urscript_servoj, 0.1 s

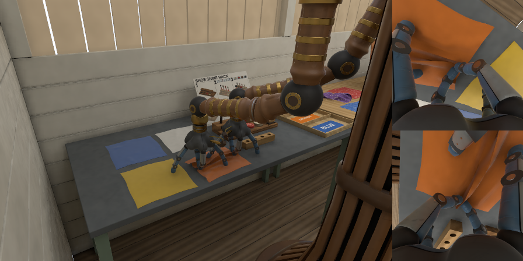R joints -38 15 -11 60 3 -74 67, 464 142 15, 0 1 -100, 94 -35 0, 0, tips 0 3 173, 129 0 171, 0 23 174, -115 0 177. L joints 7 -6 6 85 1 -78 -32, 456 342 14, 0 0 -100, -95 31 0, 0, tips 0 3 174, 118 0 176, 0 -10 173, -119 0 176. Torso joints 693. Base. Camera -364 844 640, 78 -46 -42, -51 -86 -1
servoj([-0.6546, 0.2532, -0.1852, 1.0531, 0.0490, -1.2947, 1.1738]) # right
rq_move(255) # right
set_thumb([0.000, 0.003, 0.173]) # right
set_index([0.129, 0.000, 0.171]) # right
set_middle([0.000, 0.023, 0.174]) # right
set_ring([-0.115, 0.000, 0.177]) # right
servoj([0.1305, -0.1115, 0.1130, 1.4792, 0.0117, -1.3689, -0.5614]) # left
rq_move(255) # left
set_thumb([0.000, 0.003, 0.174]) # left
set_index([0.118, 0.000, 0.176]) # left
set_middle([0.000, -0.010, 0.173]) # left
set_ring([-0.119, 0.000, 0.176]) # left
set_torso([0.693])
set_base([0.000, 0.000, 0.0000])

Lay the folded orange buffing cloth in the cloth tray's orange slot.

servoj([-0.6554, 0.2545, -0.1852, 1.0478, 0.0507, -1.2928, 1.1740]) # right
set_thumb([0.000, 0.008, 0.169]) # right
set_index([0.129, 0.000, 0.170]) # right
set_middle([0.000, 0.010, 0.168]) # right
set_ring([-0.116, 0.000, 0.177]) # right
servoj([0.1300, -0.1132, 0.1124, 1.4795, 0.0100, -1.3672, -0.5601]) # left
set_thumb([0.000, -0.003, 0.169]) # left
set_index([0.116, 0.000, 0.177]) # left
set_middle([0.000, 0.001, 0.166]) # left
set_ring([-0.115, 0.000, 0.177]) # left
set_base([0.000, 0.000, 0.0001])
